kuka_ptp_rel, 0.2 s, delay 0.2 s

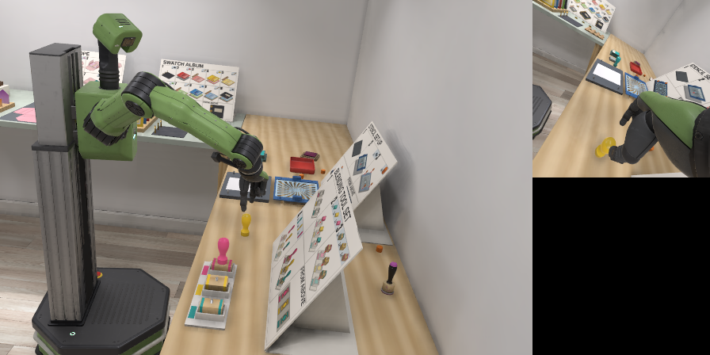R joints -36 132 76 63 85, 508 -392 102, -3 3 -100, 44 90 1, 27, tips 15 18 124, 15 76 125, 7 44 74, -10 40 66. Torso joints 514. Base. Camera 390 -1554 675, 13 91 -39, 99 -10 10

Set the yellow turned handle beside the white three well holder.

PTP_REL {A1 0.01, A2 -0.03, A3 -0.15, A4 0.16, A5 -0.01}
GRIP(26.7)
